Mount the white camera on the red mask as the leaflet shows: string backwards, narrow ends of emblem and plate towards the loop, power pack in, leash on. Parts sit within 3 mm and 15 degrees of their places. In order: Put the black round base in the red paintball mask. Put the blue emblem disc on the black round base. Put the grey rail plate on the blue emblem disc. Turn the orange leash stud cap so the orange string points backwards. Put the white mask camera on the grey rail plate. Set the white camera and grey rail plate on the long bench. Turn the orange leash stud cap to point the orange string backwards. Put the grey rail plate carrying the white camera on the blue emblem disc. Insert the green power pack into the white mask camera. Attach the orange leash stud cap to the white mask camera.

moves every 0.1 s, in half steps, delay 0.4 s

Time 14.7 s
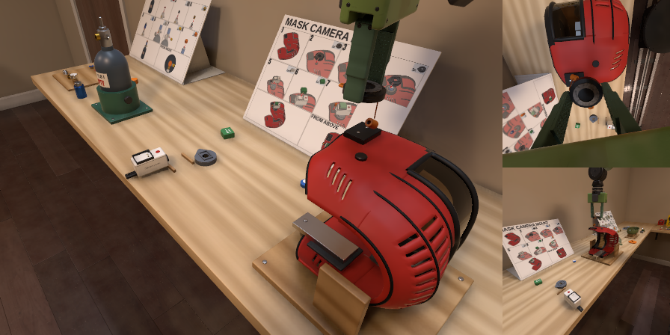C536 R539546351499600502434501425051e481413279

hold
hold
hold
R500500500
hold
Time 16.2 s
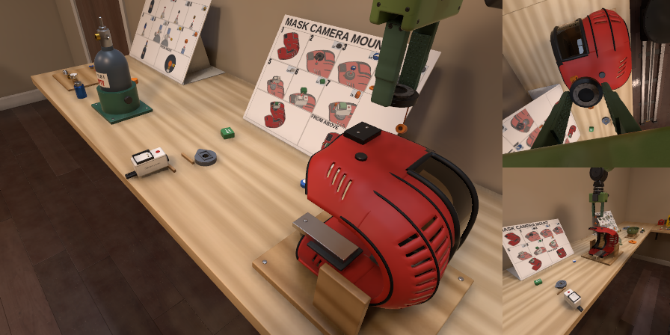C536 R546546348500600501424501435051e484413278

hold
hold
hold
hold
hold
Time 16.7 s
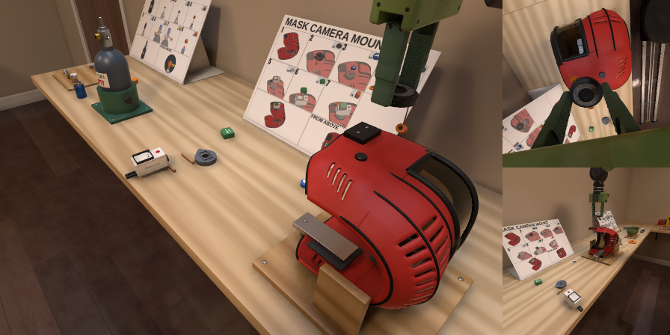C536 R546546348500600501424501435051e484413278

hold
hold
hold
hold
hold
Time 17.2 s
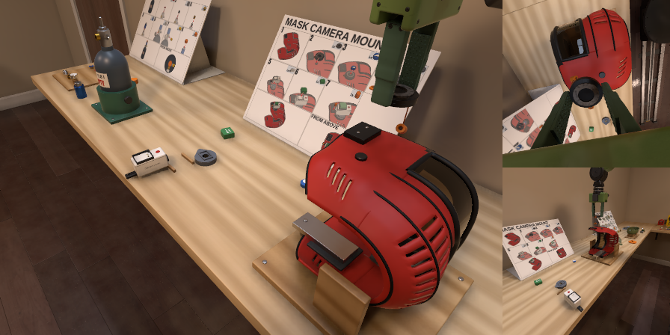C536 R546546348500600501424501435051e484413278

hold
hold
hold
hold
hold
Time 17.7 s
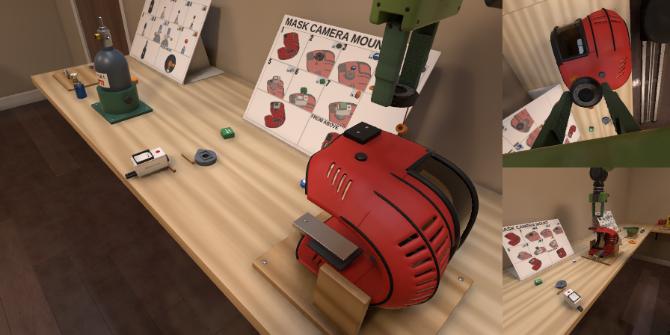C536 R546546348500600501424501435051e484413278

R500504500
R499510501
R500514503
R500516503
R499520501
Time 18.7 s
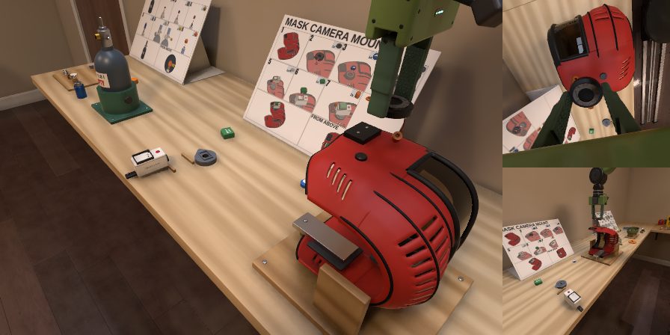C536 R546551348500600501424501435051e486415279

R483508489
R485512487
R489514489
R489514491
R490516493
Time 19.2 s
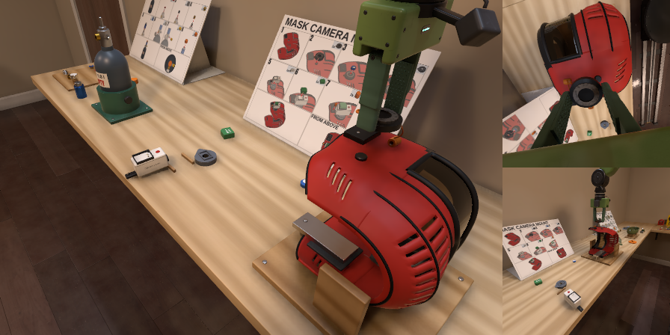C536 R542554346500600501424501435051e485415279

R492518494
R494518494
R496516496
R497514497
R496510499
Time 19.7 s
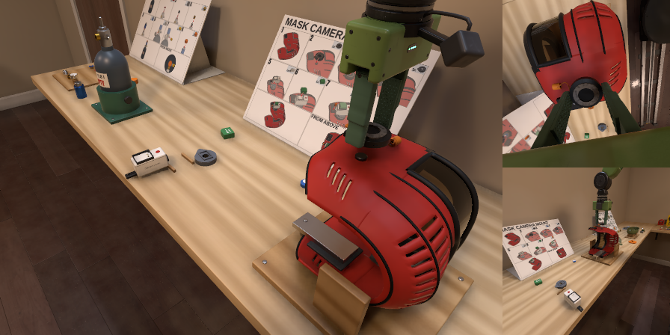C536 R539559343500600501424501435051e484415280

R499506499
hold
R500500500
hold
hold
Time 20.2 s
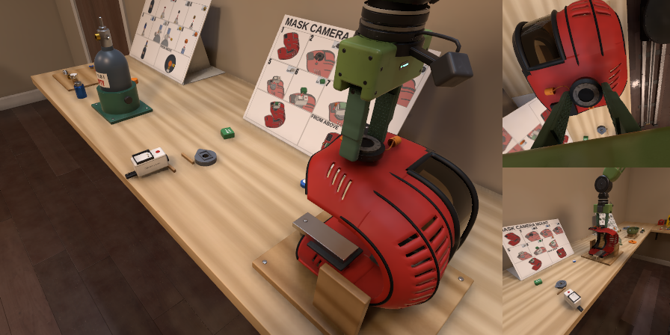C536 R538562342500600501424501435051e485416281

hold
R500506500
R500510500
R501512499
R501510499
R500508500
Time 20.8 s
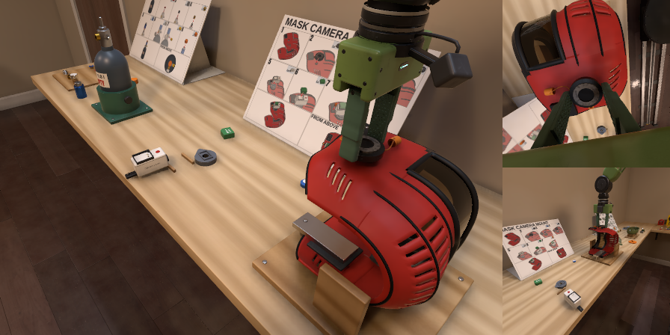C536 R538562342500600501424501435051e485416281

R499508501
R499506501
R500510500
hold
hold
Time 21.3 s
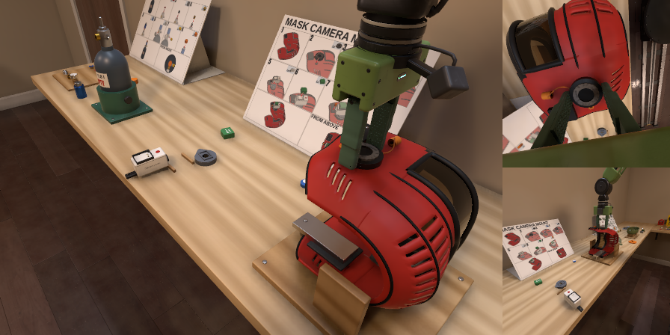C536 R538565342500600501424501435051e486417282

hold
hold
hold
hold
hold
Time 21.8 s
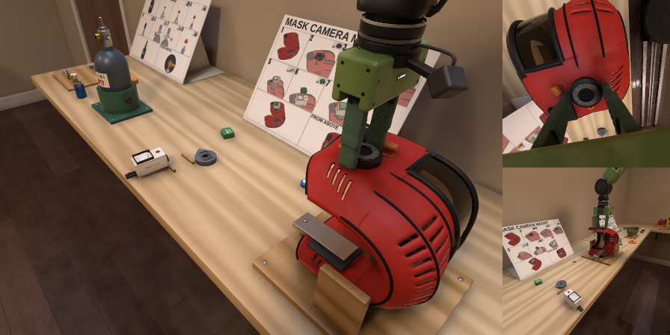C536 R538565342500600501424501435051e486417282

hold
hold
hold
hold
hold
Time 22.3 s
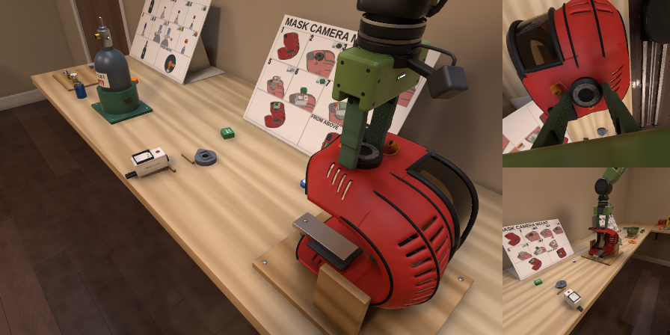C536 R538565342500600501424501435051e486417282

hold
hold
hold
hold
hold
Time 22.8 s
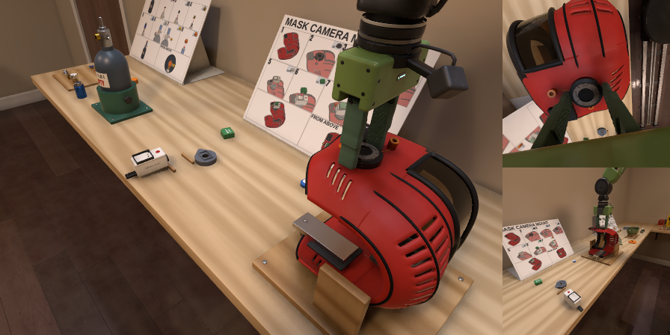C536 R538565342500600501424501435051e486417282

hold
hold
hold
hold
hold
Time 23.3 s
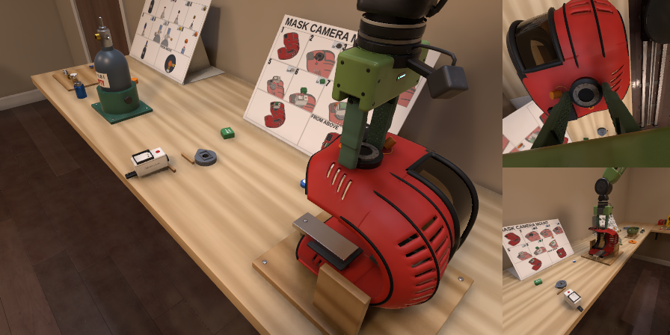C536 R538565342500600501424501435051e486417282

hold
hold
hold
hold
hold
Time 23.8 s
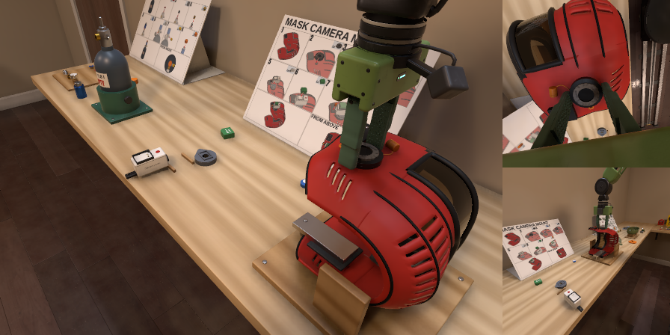C536 R538565342500600501424501435051e486417282

hold
hold
hold
hold
hold
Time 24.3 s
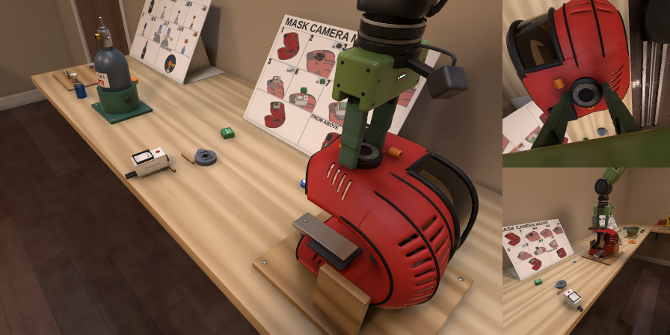C536 R538565342500600501424501435051e486417282

hold
hold
hold
hold
hold
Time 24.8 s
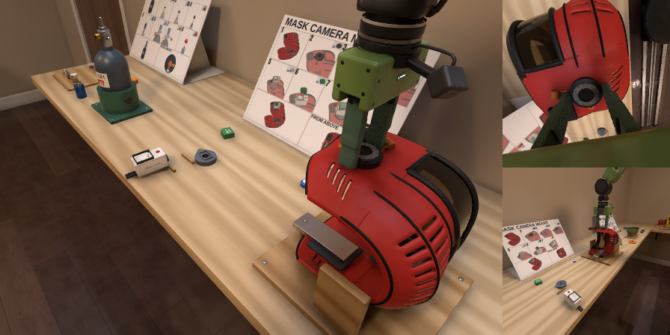C536 R538565342500600501424501435051e486417282

hold
hold
hold
hold
hold
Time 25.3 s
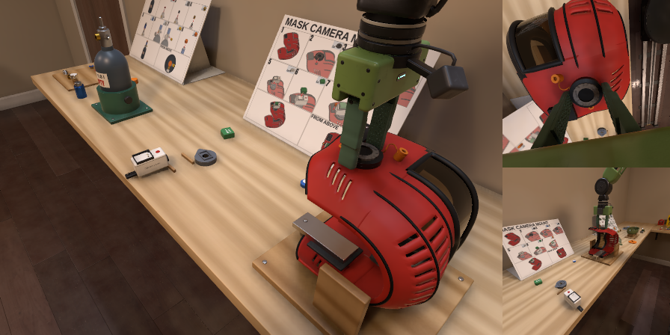C536 R538565342500600501424501435051e486417282

hold
hold
hold
hold
hold
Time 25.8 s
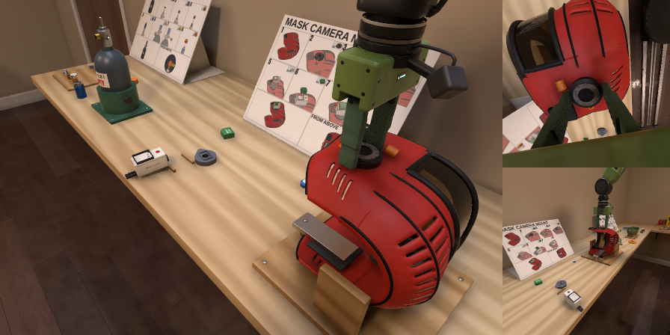C536 R538565342500600501424501435051e486417282

hold
hold
hold
hold
hold
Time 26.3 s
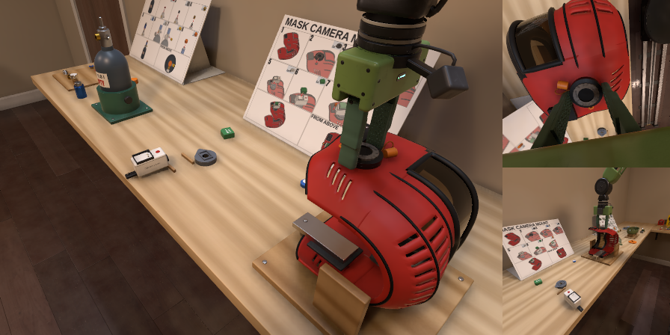C536 R538565342500600501424501435051e486417282

hold
hold
R500506500
R500504500
R500500500
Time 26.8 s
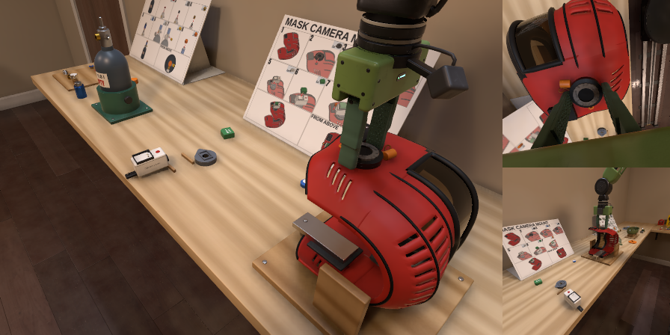C536 R538565342500600501424501435051e486417282

R499498501
hold
hold
hold
R500498500500500500515
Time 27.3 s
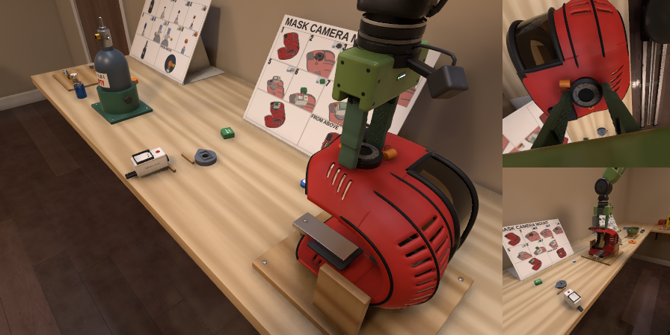C536 R538565342500600501424501435051e486417282

R500498500500500500509
hold
hold
hold
hold
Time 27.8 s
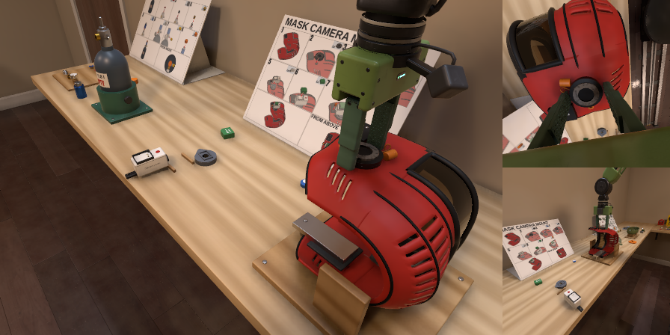C536 R538564342500600501424501435061e486417282

R500486503
R497472506
R496466510500494500500
R496468518500484500500
R493480530500476500500
R490492538500468500500
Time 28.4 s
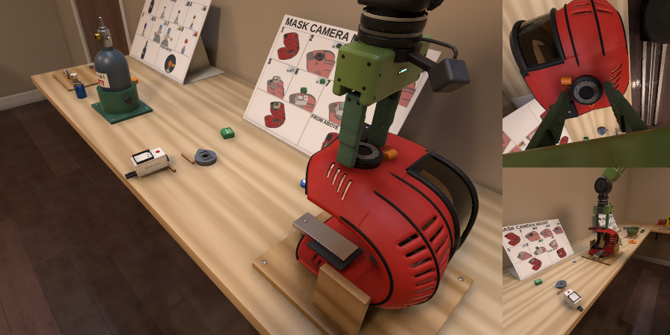C536 R538562343500600501424501435060e486416281

R490502544500466500500
R488504542500466500500
R487506544500464500500
R487506547501464501500
R485508545501466501500
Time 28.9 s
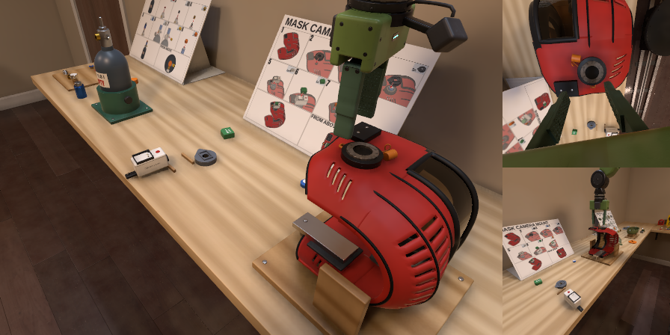C536 R536556350500600501440501420060e482415282

R487508544500466500500
R488506545500466500500
R488506545500466500500
R488506542500466500500
R488508545500466500500
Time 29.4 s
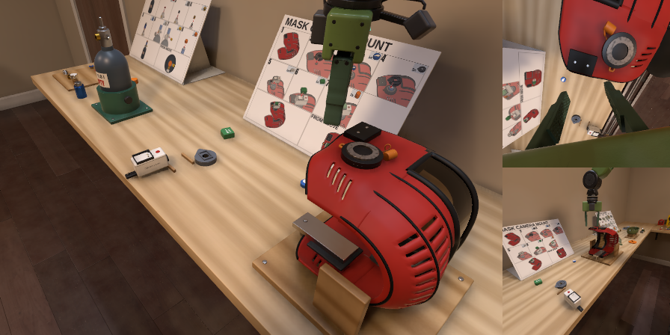C536 R532558364499600501473501404060e481420291

R487510544500464500500
R490514541501464499500
R495526535503466500500
R500536531501466501500
R504544527500466500500
